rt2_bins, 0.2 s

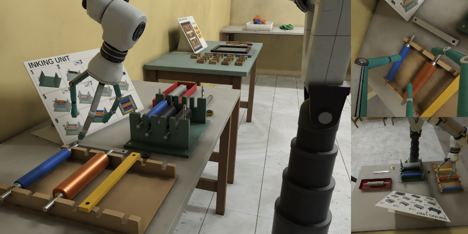R 611 178 152, 49 -4 -87, -87 5 -49, 91, tips 0 -29 200, 54 31 200, -55 32 199. Camera 179 836 457, 24 -90 -37, -97 -26 0

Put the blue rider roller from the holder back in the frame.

0 147 154 114 128 128 128 123 128 128 128 128 128 128 128 128 128
